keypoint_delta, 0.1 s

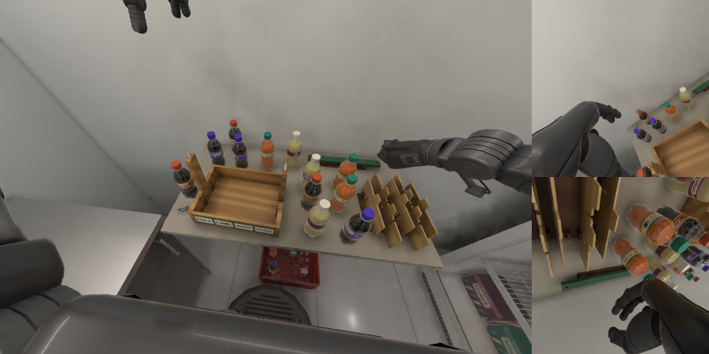R 397 356 416, 35 26 90, -72 69 8, 17, tips 15 31 125, 24 63 126, 6 63 125, -10 40 66, -21 39 59. L -148 43 342, 0 100 0, -12 0 -99, 96, tips 15 12 123, 24 -105 124, 6 -106 125, -10 -40 66, -22 -39 60. Head 7 50. Camera 1485, 0 77 64, 100 0 0

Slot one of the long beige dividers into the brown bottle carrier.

R500486508514594448504580445t500500500i500500500m500500500r500500500l500500500 L500500500500500500500500500t500500500i500500500m500500500r500500500l501500501
